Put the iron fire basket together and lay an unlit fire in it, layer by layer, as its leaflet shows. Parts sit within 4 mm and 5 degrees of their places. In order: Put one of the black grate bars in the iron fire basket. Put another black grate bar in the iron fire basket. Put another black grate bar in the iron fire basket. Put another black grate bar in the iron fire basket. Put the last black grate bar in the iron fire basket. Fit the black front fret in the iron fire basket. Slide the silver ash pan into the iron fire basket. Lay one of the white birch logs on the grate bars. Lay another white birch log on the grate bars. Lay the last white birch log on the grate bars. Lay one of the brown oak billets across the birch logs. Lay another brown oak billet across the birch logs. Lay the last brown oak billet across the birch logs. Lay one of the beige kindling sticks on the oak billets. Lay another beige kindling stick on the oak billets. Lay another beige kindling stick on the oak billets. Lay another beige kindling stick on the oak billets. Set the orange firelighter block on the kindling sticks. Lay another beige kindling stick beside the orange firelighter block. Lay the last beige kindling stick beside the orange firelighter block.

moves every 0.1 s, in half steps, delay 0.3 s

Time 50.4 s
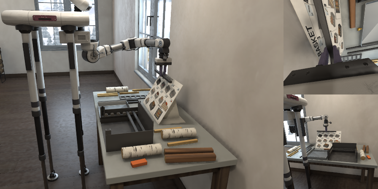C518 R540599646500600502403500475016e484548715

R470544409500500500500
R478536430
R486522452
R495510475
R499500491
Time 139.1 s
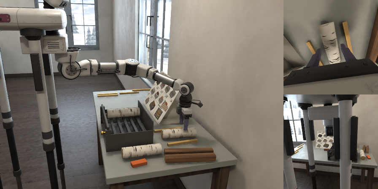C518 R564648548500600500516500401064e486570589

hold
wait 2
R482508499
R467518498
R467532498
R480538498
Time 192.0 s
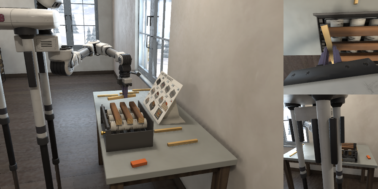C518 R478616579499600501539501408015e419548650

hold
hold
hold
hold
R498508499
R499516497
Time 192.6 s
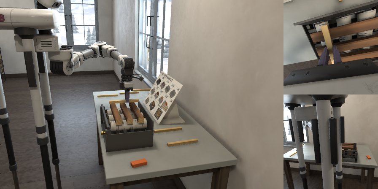C518 R481619571500600500525500403015e431550646

R499520497
R498518499
R498514499
R500510500500500500514
R500506500500500500513
R500502500
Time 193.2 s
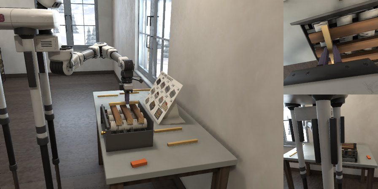C518 R481622571500600500525500403015e431552646

hold
hold
hold
hold
hold
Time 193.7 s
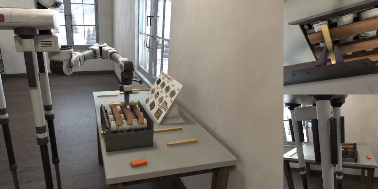C518 R480624571500600500525500403028e431553646

R498470499
R496444507
R486442538e452480521
R476464570500502500500
R470490596
R470510604
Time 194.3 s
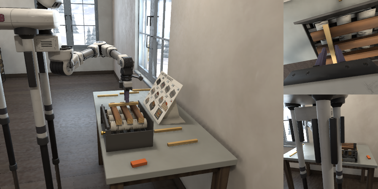C518 R480617572500600500525500403028e430550646

R471522608
R471522608
R470524610
R468528611500502500500
R468532610
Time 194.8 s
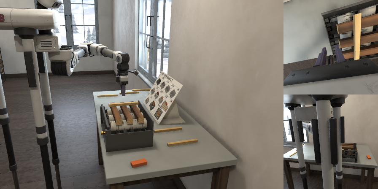C518 R472617596500600500524500403028e407551654

R467532607e416522499
R468530610502500501500e423526497
R468528611e431518493
R470532612e442514492
R470536612e446518492
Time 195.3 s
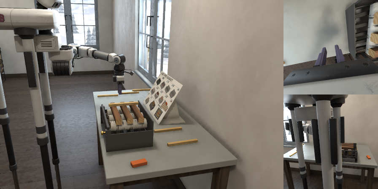C518 R464624623500600499523499403028e382556656

R470536612500502500500
R470534612
R470528612
R468524611
R465526613
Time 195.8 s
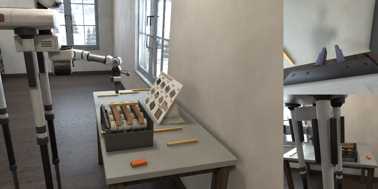C518 R456632652500600499522499403028e368561654

R463528614503502499500
R465530613
R468528611
R470528610
R470528612
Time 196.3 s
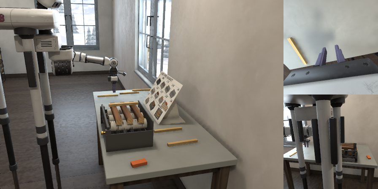C518 R447639680500600500521500402028e363565653

R469530614
R467532613502502501500
R469538608
R470544596
R482546564
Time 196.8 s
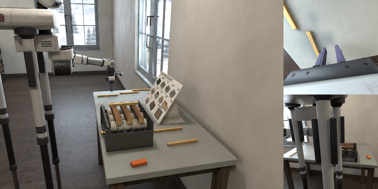C518 R439646708500600500521500402028e367570654

R494542532
R501526509
R501510503
hold
hold
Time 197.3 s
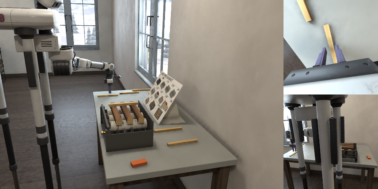C518 R433657725500600500520500402028e379577656

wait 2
R503516499
R503530497
R503534497
R503524497
R503512499
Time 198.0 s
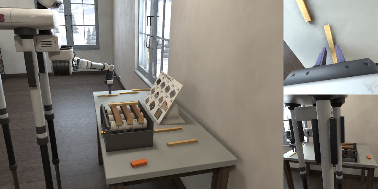C518 R434659725500600500521500402028e380578655

hold
R500502500
R500502500500500500479
hold
hold
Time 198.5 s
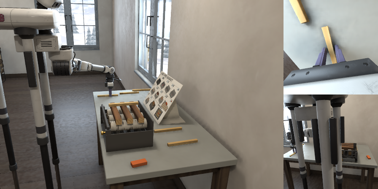C518 R434663724500600500520500402028e381581655

hold
hold
hold
hold
hold
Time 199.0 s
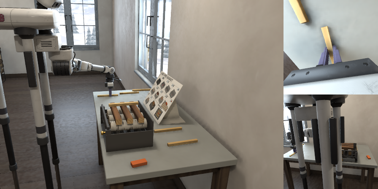C518 R434664724500600500520500402015e381581655

R501482498
R501464498
R499444497
R497440497
R499450497
R499466497
R501484498
hold
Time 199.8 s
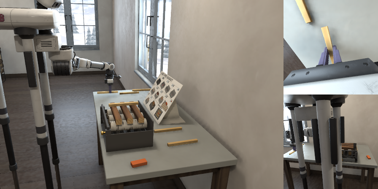C518 R434654724500600501520501402015e378576656

hold
hold
hold
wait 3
B502502500
B508507500
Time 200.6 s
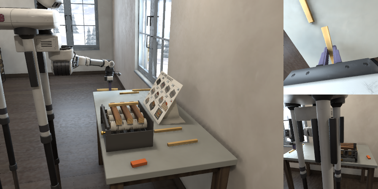C518 R434650724500600500520500402015e377573656

B517515500
B527523500
B535530500
B541536500
B545540500
R500502500 B547542500
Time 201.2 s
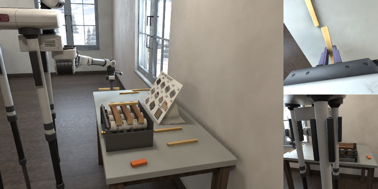C518 R438650730500600501520501402015e381573662

B547541500
B545540501
B541536501
B536532500
B528525500
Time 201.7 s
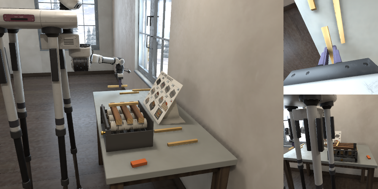C518 R455650755500600500520500402015e398574687

B520518500
B510509500
hold
hold
hold
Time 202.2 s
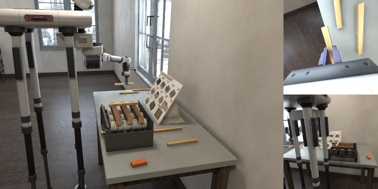C518 R467650773500600500521500402015e410574705

hold
hold
hold
R501498496
R513490479
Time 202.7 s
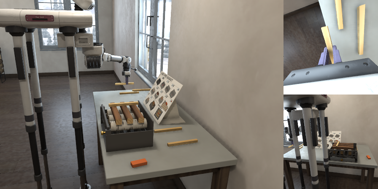C518 R468650774500600500521500402015e410574706

R528478456
R544466432
R553458416
R556456406
R555456404
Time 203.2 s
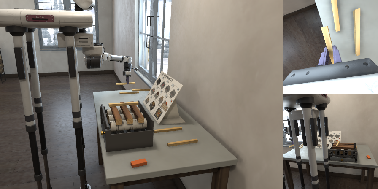C518 R470648770500600501521501402015e409572706

R557456403498498499500
R559454403
R562456402
R560456401
R553454401
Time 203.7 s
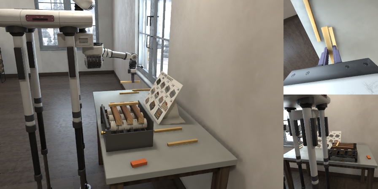C518 R484637748500600501521501402015e405564705

R545452401
R543454400e525478501
R545454397
R543454394
R539454393500498500500
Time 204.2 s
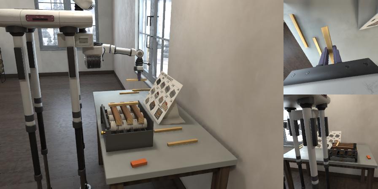C518 R498626723500600501521501402015e410556706

R536454392
R532460390
R526472389
R520486387497500501500
R510496386
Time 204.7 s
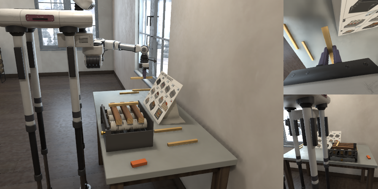C518 R509614696500600501522501403015e419549706

R500502385
R490504382
R486506383500498500500e549494492
R487504381e560498489
R487502379e567492485
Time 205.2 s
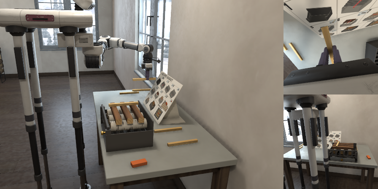C518 R513611668500600501522501403015e431545705

R487500379
R483502380
R478504382498500499500
R475504385
R470506388
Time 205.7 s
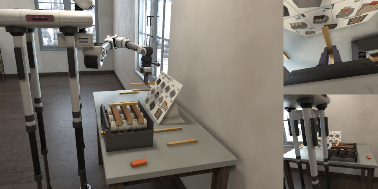C518 R510612638500600501523501403015e447542701

R465506389
R461506390
R458504391
R456502390499498502500
R455500390e590500411
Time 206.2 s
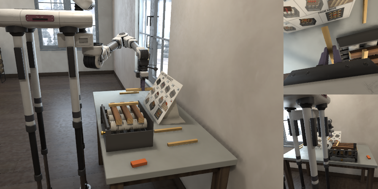C518 R503613609500600501524501403015e468538690

R456502386e597532404
R454506385498500499500e590534392
R454512392e575518385
R457516403
R471524432
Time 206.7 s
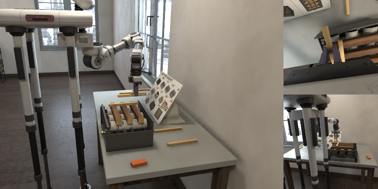C518 R493614581500600501524501403015e492538669

R485528462
R495522488
hold
R500500500
hold
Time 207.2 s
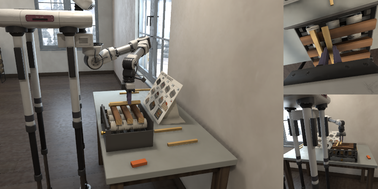C518 R484619560500600500524500403015e505541646

hold
R500500500
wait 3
R500506500
R501512503
R499516502500498500500
R499516502
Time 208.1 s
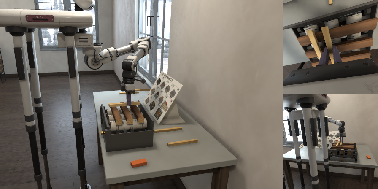C518 R484620560500600500524500403015e506541645

R497512501
R499508502500500500515
R500504500500500500513
R500502500
hold
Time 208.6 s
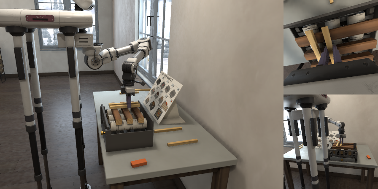C518 R484623560500600500525500403015e506543645

hold
hold
hold
hold
hold
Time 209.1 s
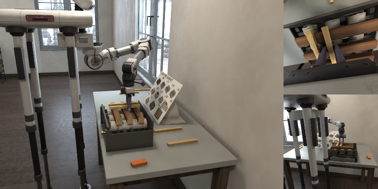C518 R484623560500600500525500403028e506543645

hold
R498500499
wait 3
R503470505
R507444517500494500500
R519438546500480500500
R531456577500466500500
R539478598500458500500
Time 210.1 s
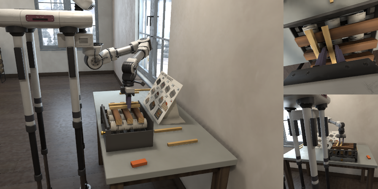C518 R484622560500600500525500403028e506542645

R540494607500454500500e427500615
R540504613502452501500e420508611
R539510617502450501500
R537518616500450500500
R536524614500452500500
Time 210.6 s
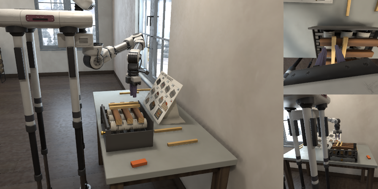C518 R491612579500600500551500414028e492537668

R532524614500452500500
R527524617502450501500
R522522618502450501500
R521522615502452501500
R519520608501452498500
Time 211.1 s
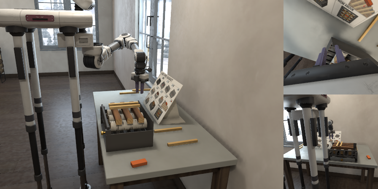C518 R500617608500600499582500443028e468540691

R519522606501450498500
R520522611502450501500e430514524
R521522615502450501500
R518522617502450501500
R516522616501450498500
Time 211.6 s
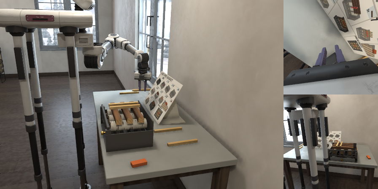C518 R505622636500600500599500483028e445541701

R511522614500452500500
R506522615500452500500
R504526616502450501500
R503528618503450499500
R500530615502452501500
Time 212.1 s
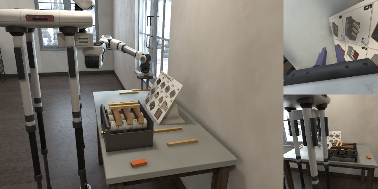C518 R509628665500600499596500526028e431545705

R496530614500452500500
R492528613500450500500e475526505
R489524616501450498500e482530505
R491522617502452501500
R494524620502452501500
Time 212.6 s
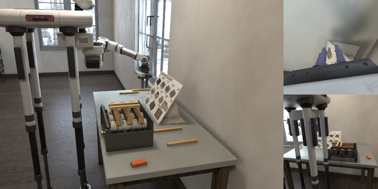C518 R509635695499600499577501564028e424549706

R493526617502452501500
R487528615503452499500
R484526614503452499500
R481526616500452500500
R479526617500452500500
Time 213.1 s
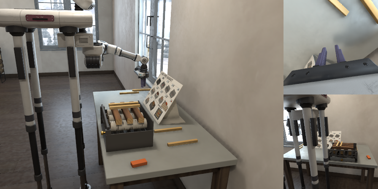C518 R506641724499600499543501590028e422556707

R477530616502454501500
R478534611503456499500
R484540600503462499500
R490544566502474501500
R498540533502486501500
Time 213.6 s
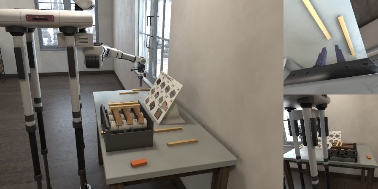C518 R501648753500600499502501600028e428564707

R501526509
hold
hold
hold
hold
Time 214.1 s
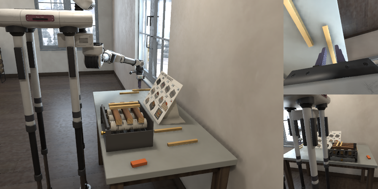C518 R498657768500600499482501598028e438574706

R503514499
R504528499
R505534497
R503526499
R500514500
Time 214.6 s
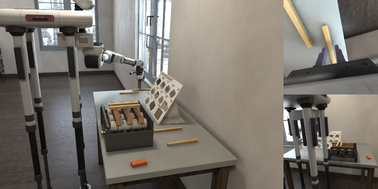C518 R498659768500600500482500598028e438574706

hold
hold
R500500500500500500479
hold
hold
hold
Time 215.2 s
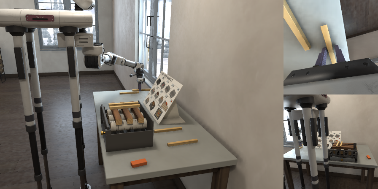C518 R499664768500600500482500598028e440577705

hold
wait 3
R503472490500502500500
R506444479500508500500
R511418457500518500500
R512414433498526499500
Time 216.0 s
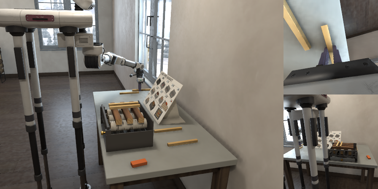C518 R499664767500600500482500598015e440577705

R515412419498530499500
R514414414498532499500
R516414413499534502500e463444497
R517416411499536502500e468448494
R520416410497536501500e480444492
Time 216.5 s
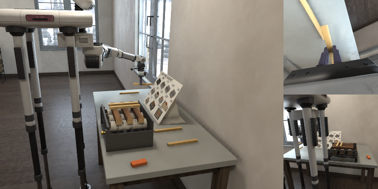C518 R502643753500600500501500600015e429563707

R520416410498534499500e486444491
R519416412498534499500
R513416416498534499500
R511416418497534501500
R510418415499536502500
